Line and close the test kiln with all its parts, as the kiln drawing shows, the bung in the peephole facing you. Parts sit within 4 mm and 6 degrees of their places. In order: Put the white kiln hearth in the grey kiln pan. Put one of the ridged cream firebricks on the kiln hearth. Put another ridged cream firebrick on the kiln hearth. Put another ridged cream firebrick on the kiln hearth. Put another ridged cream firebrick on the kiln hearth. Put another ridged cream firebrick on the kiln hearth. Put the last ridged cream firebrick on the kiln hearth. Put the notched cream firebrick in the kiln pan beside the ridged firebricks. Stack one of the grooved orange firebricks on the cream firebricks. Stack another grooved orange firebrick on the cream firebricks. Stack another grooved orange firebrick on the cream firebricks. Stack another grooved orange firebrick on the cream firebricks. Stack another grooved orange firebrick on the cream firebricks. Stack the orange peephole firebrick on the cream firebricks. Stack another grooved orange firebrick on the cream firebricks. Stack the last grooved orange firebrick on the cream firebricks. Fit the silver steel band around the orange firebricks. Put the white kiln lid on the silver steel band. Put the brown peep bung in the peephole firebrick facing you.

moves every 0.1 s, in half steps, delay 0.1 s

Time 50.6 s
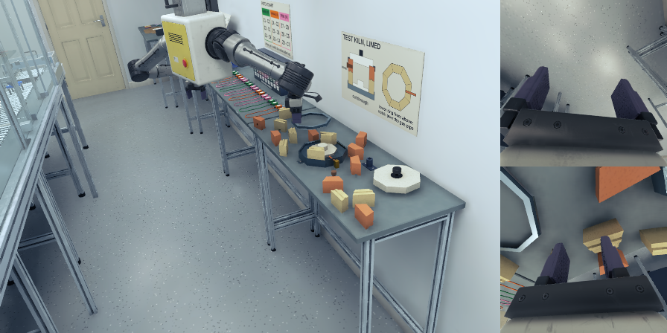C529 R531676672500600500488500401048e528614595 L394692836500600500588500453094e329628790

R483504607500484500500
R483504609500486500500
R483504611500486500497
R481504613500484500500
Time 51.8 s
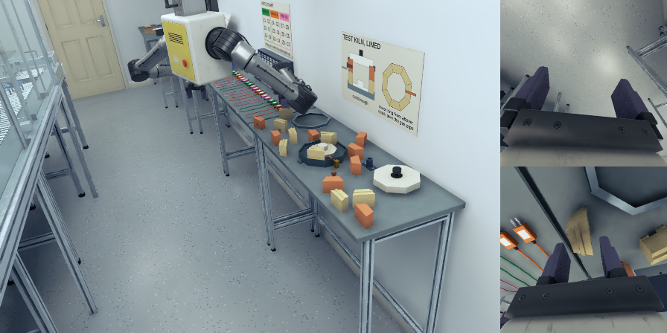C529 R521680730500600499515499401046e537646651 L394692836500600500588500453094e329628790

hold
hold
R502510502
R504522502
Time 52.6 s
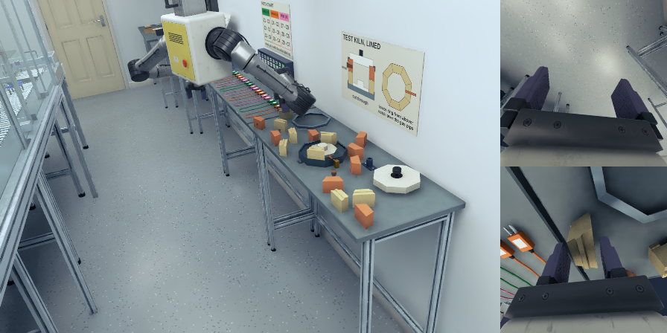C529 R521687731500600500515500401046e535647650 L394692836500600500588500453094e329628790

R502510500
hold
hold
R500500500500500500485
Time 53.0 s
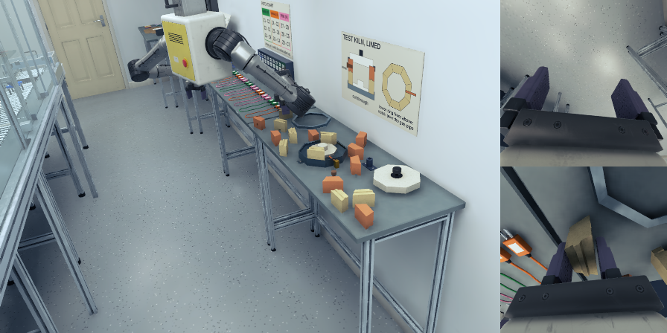C529 R522689731500600500515500401037e534648649 L394692836500600500588500453094e329628790

hold
hold
hold
R500486500
R500460502
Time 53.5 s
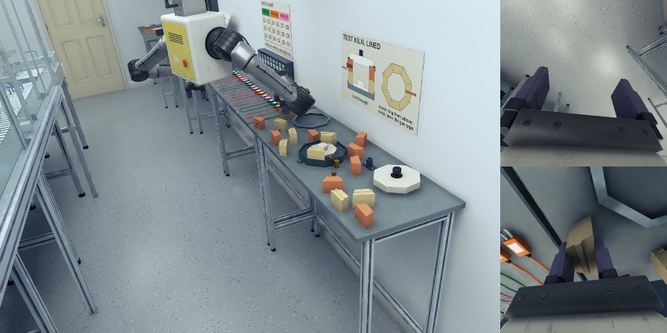C529 R522689730500600500515500401031e534648649 L394692836500600500588500453094e329628790

R502438496500502500500
R507428484500506500500
R510440473498510500500e527466482
R510466465498512500500e524466469
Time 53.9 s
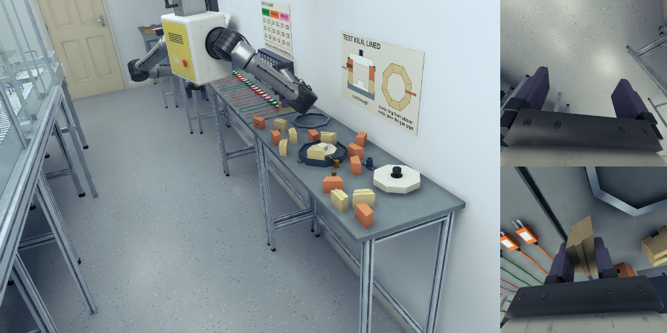C529 R522678729500600501513501401031e537645649 L394692837500600500588500453094e329628790

R508488468500510500500
hold
R500500496
hold
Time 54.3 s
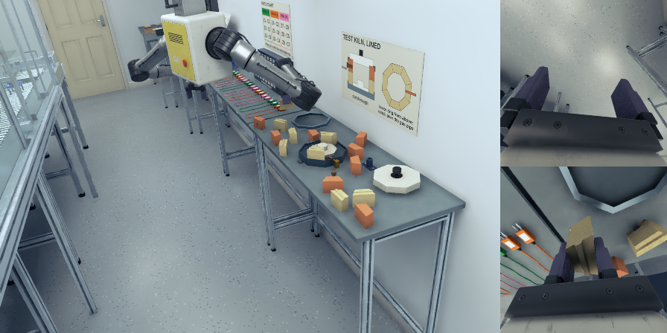C529 R524673723500600500506500400031e540640644 L394692836500600500588500453094e329628790

hold
hold
R502478492500504500500e514480495
R507458478500508500500e527458484
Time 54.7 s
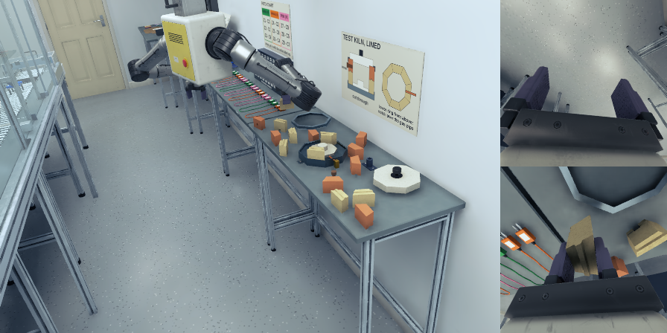C529 R524673723500600500506500400031e540640644 L394692836500600500588500453094e329628790

R519454447500518500500
R525464415498526500500
R526480397498532500500
R526490397500534500500
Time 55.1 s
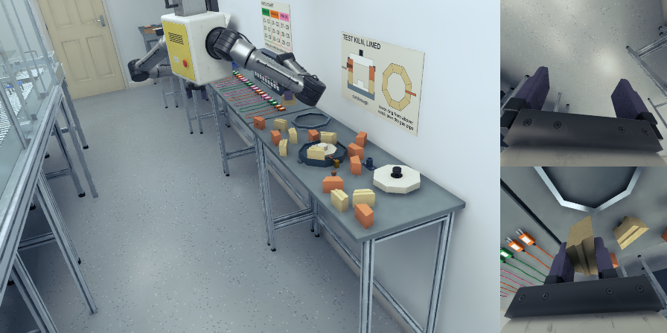C529 R527665713500600500494500400031e543631633 L395692837500600500588500453094e329628790

R526494397500534502500
R522492395500534502500
R522492395500536500500
R520492395500536500500
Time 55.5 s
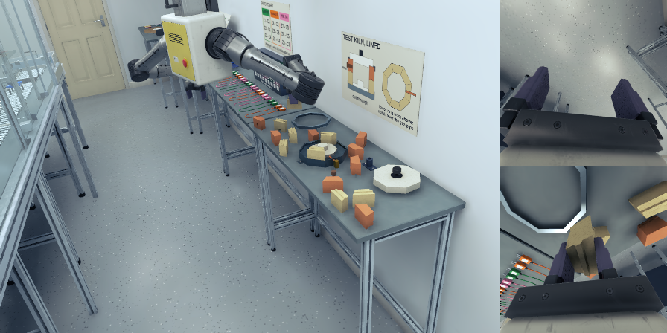C529 R533663688500600500466500406031e535615603 L394692836500600500588500453094e329628790

R516494397498534500500
R512496397498534500500
R510498396500534500500
R508498394500536500500
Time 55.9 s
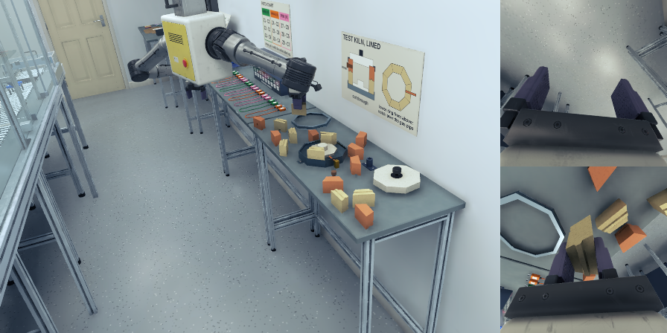C529 R536662668500600500445500416031e527599589 L394692836500600500588500453094e329628790

R503496394500536500500
R499494394500534500500
R495492391500534500500
R493492391500534500500
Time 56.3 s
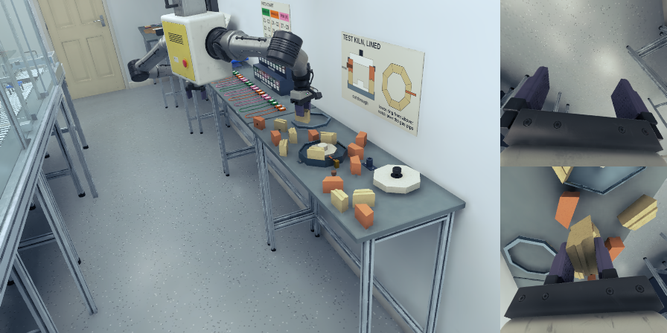C529 R537661646500600500425500433031e516572579 L394692836500600500588500453094e329628790

R491494391500534500500
R490496395500534500500
R488502403500530500500
R487512417498526500500
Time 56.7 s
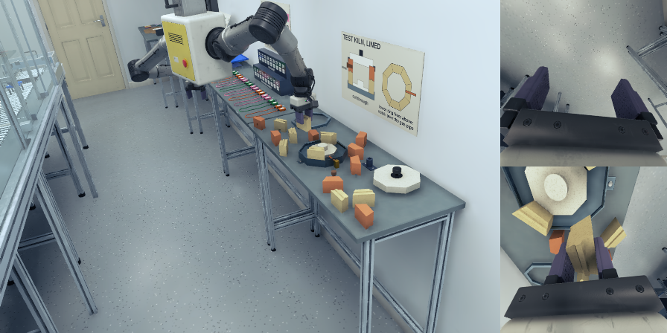C529 R535660622500600501411500455031e505552579 L394692836500600500588500453094e329628790

R491524445498518500500
R496532470500510500500
R499536488
R500534496
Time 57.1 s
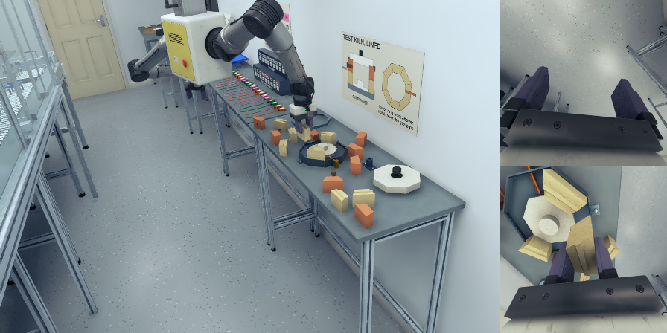C529 R533665609500600500405500468031e503549579 L394692836500600500588500453094e329628790

R502532498
R502530500
R504528500
R504526500
